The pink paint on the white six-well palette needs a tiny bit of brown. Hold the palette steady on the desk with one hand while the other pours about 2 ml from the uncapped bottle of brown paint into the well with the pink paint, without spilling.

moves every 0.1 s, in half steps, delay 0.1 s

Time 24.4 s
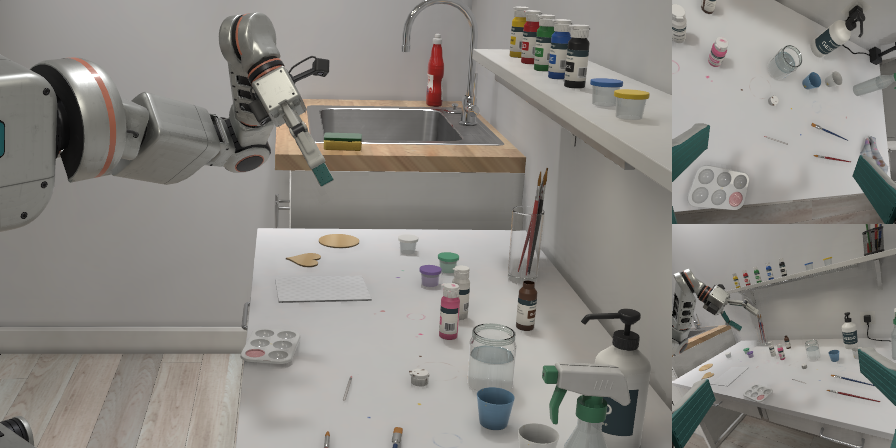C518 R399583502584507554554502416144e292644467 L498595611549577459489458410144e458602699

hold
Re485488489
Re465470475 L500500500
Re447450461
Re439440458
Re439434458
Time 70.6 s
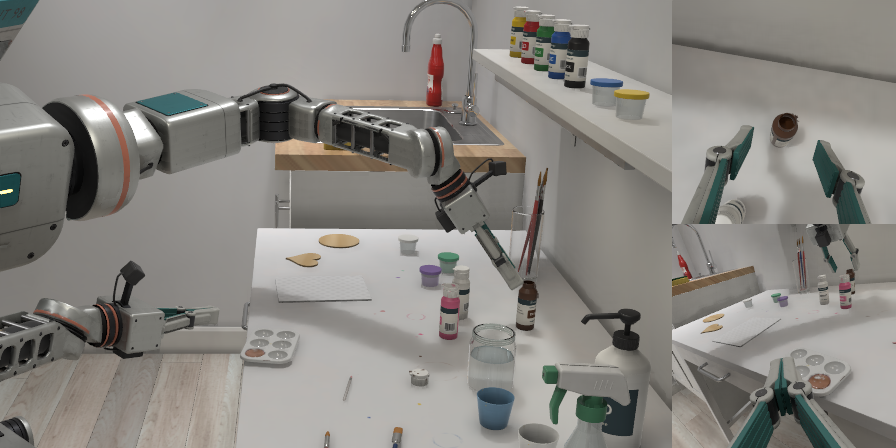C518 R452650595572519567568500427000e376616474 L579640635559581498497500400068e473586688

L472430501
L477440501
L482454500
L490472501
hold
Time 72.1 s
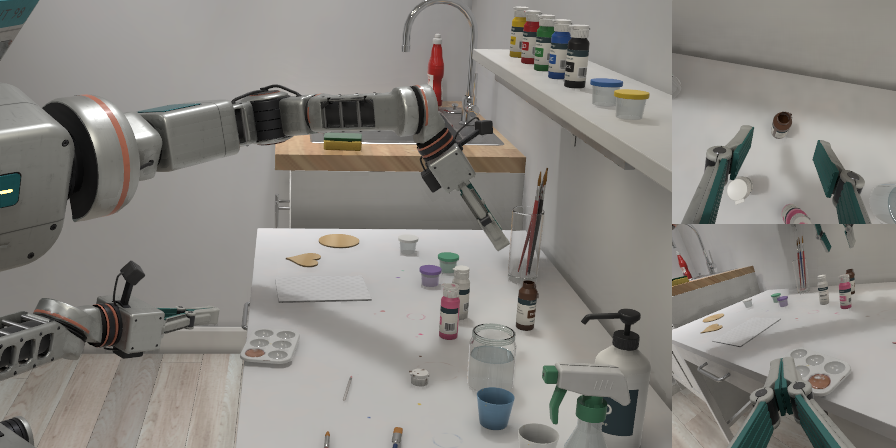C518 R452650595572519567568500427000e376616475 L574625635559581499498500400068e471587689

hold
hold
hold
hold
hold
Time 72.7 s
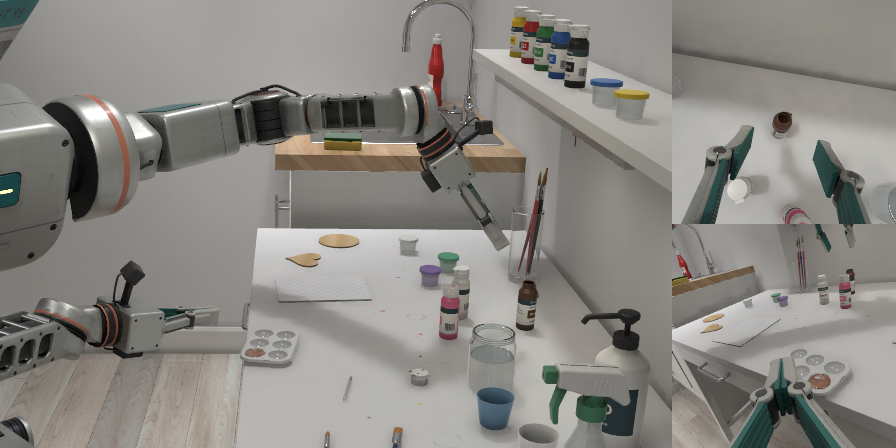C518 R452650595572519567568500427000e376616475 L574625635559581499498500400068e471587689

done
